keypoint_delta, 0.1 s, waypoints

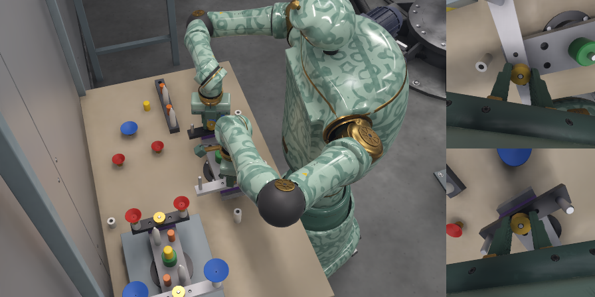R -28 1119 916, 0 100 1, 100 0 -1, 27. L 30 1117 724, 0 100 0, 18 0 98, 27. Base. Camera 1223, 1 80 59, 100 -1 0

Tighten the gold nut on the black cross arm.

R502499499525499498472499499 L501499500495500474505500527 B500500500
